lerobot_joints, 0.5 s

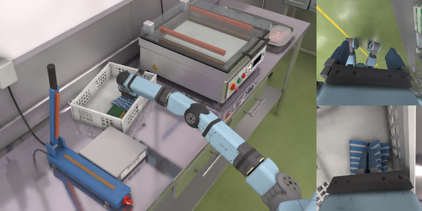R joints -62 128 -2 23 134 -77 84, 523 -982 902, -21 -41 -89, -81 59 -8, 3. L joints 89 9 -65 86 87 -115 76, 575 -14 961, 0 0 -100, 0 -100 0, 94. Torso joints 52. Camera 609 420 2071, -11 -74 -66, -99 15 1
{"right_j1.pos": -62.4, "right_j2.pos": 128.4, "right_j3.pos": -1.5, "right_j4.pos": 22.9, "right_j5.pos": 133.6, "right_j6.pos": -76.7, "right_j7.pos": 84.5, "right_grip.pos": 3, "left_j1.pos": 88.5, "left_j2.pos": 9.0, "left_j3.pos": -64.6, "left_j4.pos": 86.0, "left_j5.pos": 86.6, "left_j6.pos": -115.0, "left_j7.pos": 75.9, "left_grip.pos": 100, "t1.pos": 51.9}

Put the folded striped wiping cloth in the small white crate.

{"right_j1.pos": -64.5, "right_j2.pos": 129.7, "right_j3.pos": -4.7, "right_j4.pos": 22.7, "right_j5.pos": 135.7, "right_j6.pos": -77.8, "right_j7.pos": 83.8, "right_grip.pos": 0, "left_j1.pos": 88.5, "left_j2.pos": 9.0, "left_j3.pos": -64.6, "left_j4.pos": 86.1, "left_j5.pos": 86.6, "left_j6.pos": -115.0, "left_j7.pos": 76.0, "left_grip.pos": 100, "t1.pos": 52.3}
